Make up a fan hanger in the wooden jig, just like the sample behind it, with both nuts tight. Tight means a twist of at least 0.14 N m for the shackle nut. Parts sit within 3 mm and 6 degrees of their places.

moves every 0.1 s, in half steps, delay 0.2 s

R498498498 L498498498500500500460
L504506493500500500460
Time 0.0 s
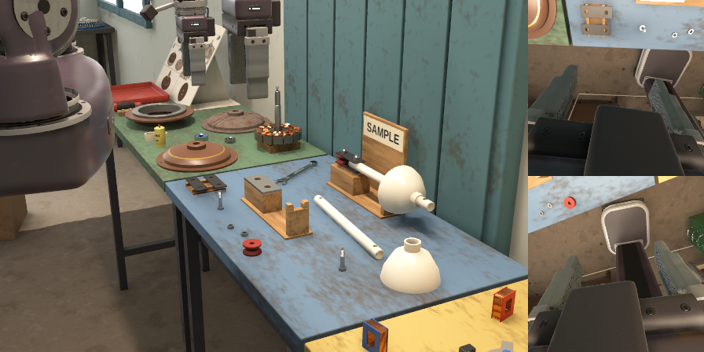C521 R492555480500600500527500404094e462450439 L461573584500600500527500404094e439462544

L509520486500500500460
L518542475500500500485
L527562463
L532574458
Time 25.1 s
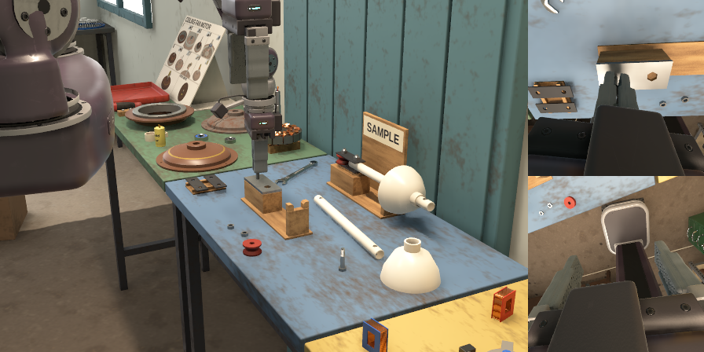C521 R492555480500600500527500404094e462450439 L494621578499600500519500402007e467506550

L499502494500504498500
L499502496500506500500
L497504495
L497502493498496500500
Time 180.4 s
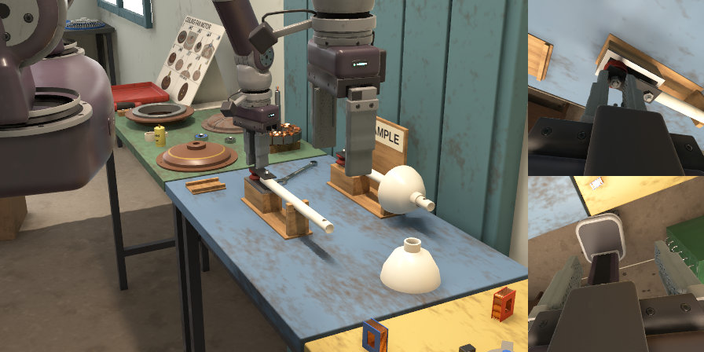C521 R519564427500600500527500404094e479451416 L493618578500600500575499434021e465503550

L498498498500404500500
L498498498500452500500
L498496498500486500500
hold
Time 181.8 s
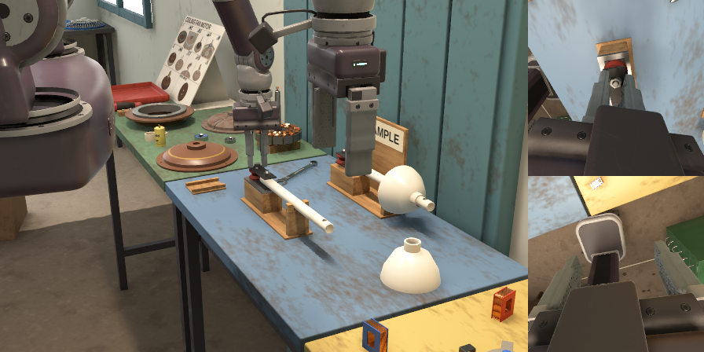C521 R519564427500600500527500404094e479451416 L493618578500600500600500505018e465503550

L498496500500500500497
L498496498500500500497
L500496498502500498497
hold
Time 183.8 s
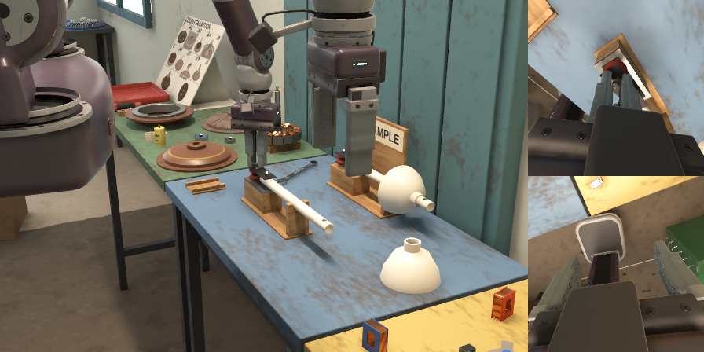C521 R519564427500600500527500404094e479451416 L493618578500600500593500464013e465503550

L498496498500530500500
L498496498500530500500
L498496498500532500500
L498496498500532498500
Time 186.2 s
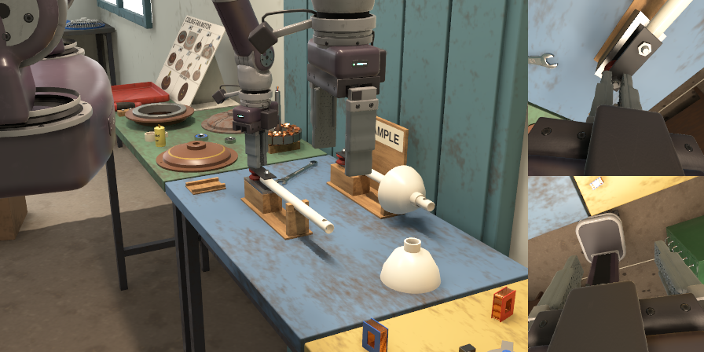C521 R519564427500600500527500404094e479451416 L493618578500600499430499428013e465503550

L498496498500580500500
L498496498500580498500
L498496498500580498500
L498496498500580500500
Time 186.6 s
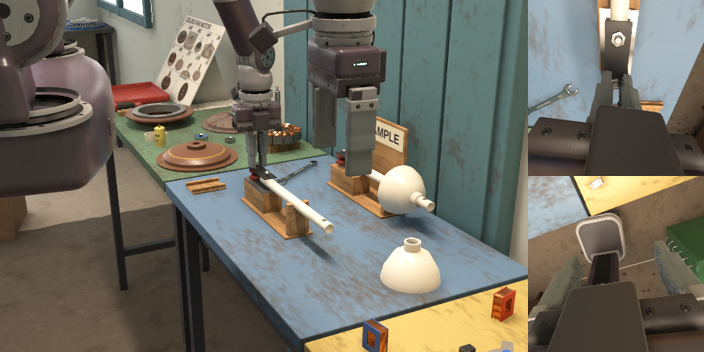C521 R519564427500600500527500404094e479451416 L493618578499600499404499472013e465503550

L498496498500564500500
L498496498500530498500
hold
L498496498500500500500
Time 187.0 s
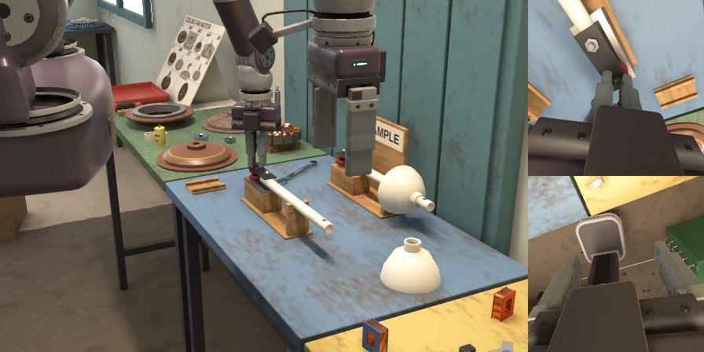C521 R519564427500600500527500404094e479451416 L493618578499600499404500529013e465503550

hold
hold
L498498498500500500508
hold
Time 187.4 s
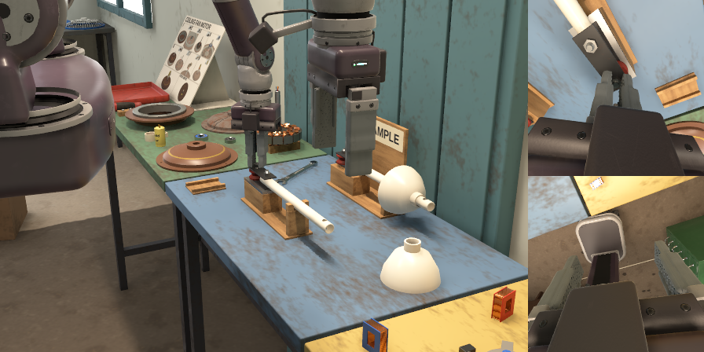C521 R519564427500600500527500404094e479451416 L493618578500600499405500530013e465503550

hold
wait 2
L498498498500474500500
L498496498500426500500
L498496498500390500500
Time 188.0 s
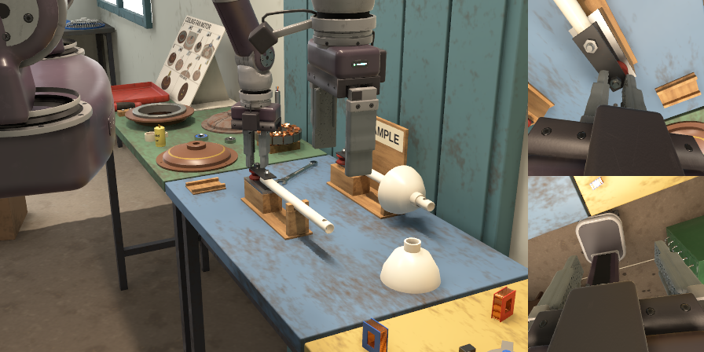C521 R519564427500600500527500404094e479451416 L493618578500600499405500530021e465503550

L498498500502380500500
L498498500502378500500
L498498498500378500500
L498498498500376500500
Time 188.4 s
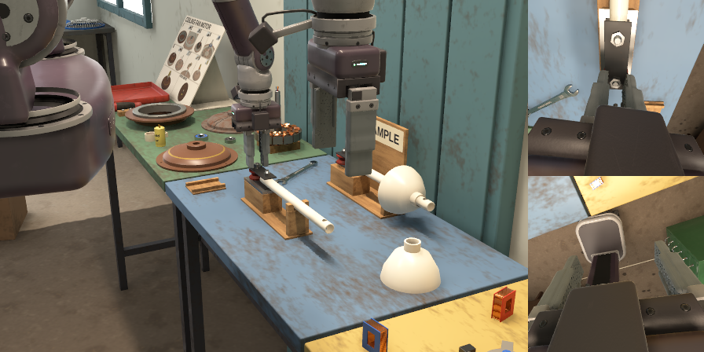C521 R519564427500600500527500404094e479451416 L493618578500600500407500463021e465503550

L498498498500378500500
L498498498500378500500
L498498498500378500500
L498498498500378500500
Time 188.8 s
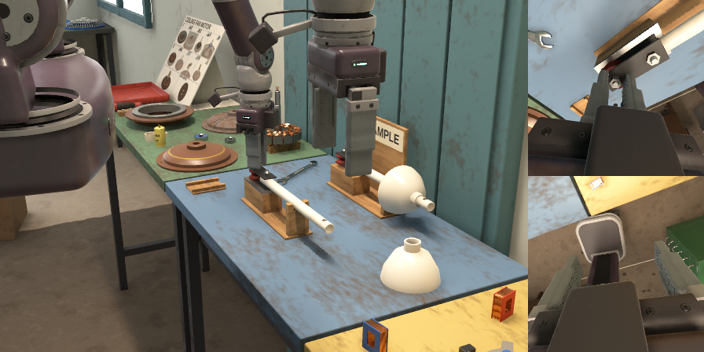C521 R519564427500600500527500404094e479451416 L493618578500600500472500404021e465503550

L498496500500378500500
L498496500500380500500
L500498498500378500500
L498498498500404500500
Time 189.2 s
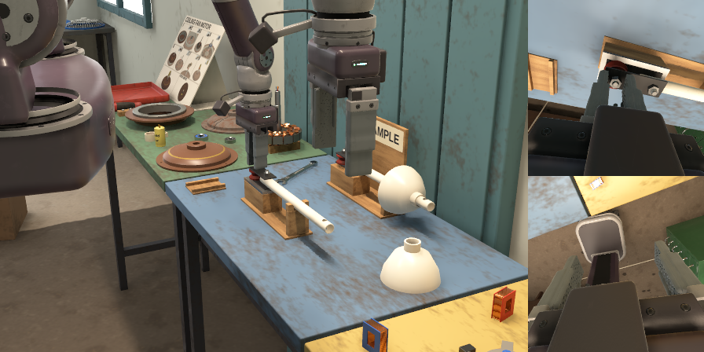C521 R519564427500600500527500404094e479451416 L493618578500600500548500412021e465503550

L498498498500452500500
hold
hold
hold
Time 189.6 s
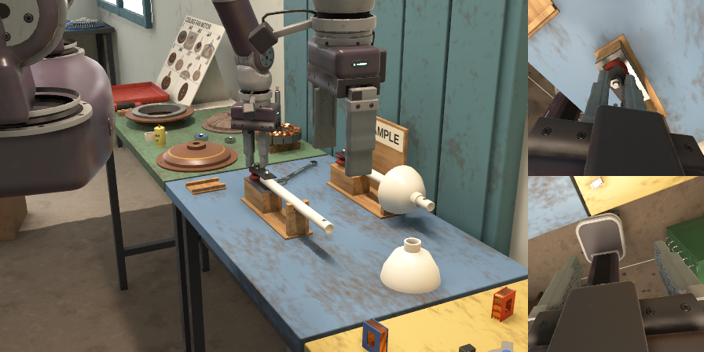C521 R519564427500600500527500404094e479451416 L493618578500600500595500469021e465503550

hold
L498496500500500500497
L498496500500500500497
L498498498500500500497
L498498498500500500497
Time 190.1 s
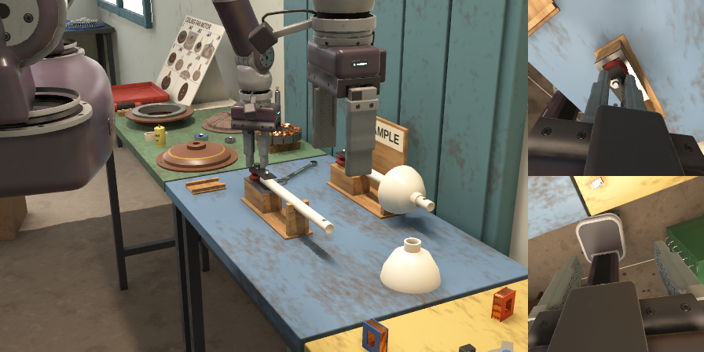C521 R519564427500600500527500404094e479451416 L493618578500600500596500471019e465503550

L498498498500500498497
L498498498500500498497
L498498498500500500497
hold
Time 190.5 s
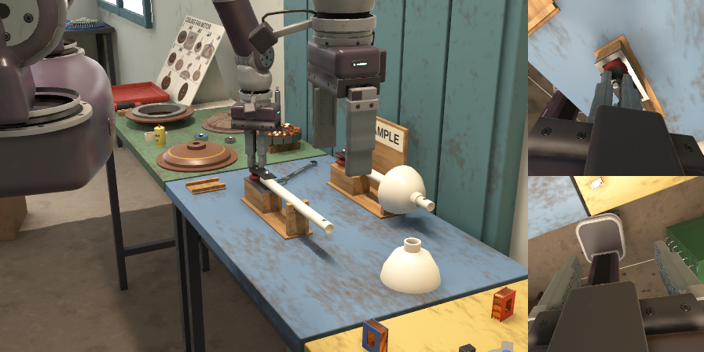C521 R519564427500600500527500404094e479451416 L493618578500600500596500471013e465503550

L498498498500500500497
hold
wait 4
L498498498500518500500
L498498498500550500500
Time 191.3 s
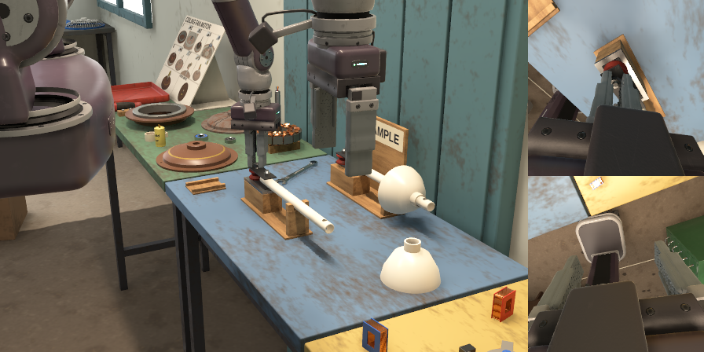C521 R519564427500600500527500404094e479451416 L493618578500600500596500471013e465503550

L498498498500574500500
L498498498500582500500
L498498498500580500500
L498498498500580500500
